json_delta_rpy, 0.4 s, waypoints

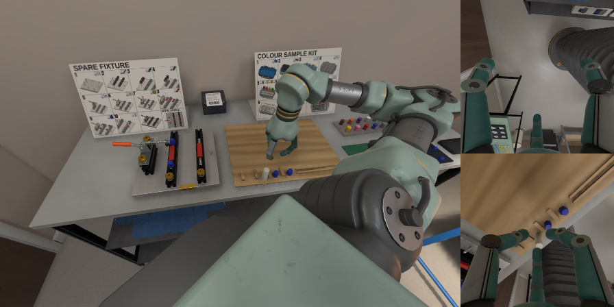R 267 -432 111, 1 1 -100, -93 36 0, 34, tips 0 -25 146, 22 12 146, -22 13 147. L 307 332 324, 0 0 -100, 0 -100 0, 142, tips 0 82 147, 71 -41 147, -71 -41 147. Base. Head -43 49. Camera 81 -54 551, 48 -45 -75, -68 -74 0

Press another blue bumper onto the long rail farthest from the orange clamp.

{"right": {"position": {"x": -63.3, "y": -39.7, "z": -40.1}, "rotation": {"roll": -0.5, "pitch": 0.8, "yaw": 4.7}, "thumb": {"thumb_x": 0.0, "thumb_y": -0.1, "thumb_z": 0.0}, "index": {"index_x": 0.1, "index_y": 0.0, "index_z": -0.1}, "middle": {"middle_x": 0.2, "middle_y": -0.6, "middle_z": -0.1}}, "left": {"position": {"x": 0.1, "y": 0.1, "z": -0.1}}, "base": {"forward": 0.1, "left": 0.0, "turn_left": 0.0}}
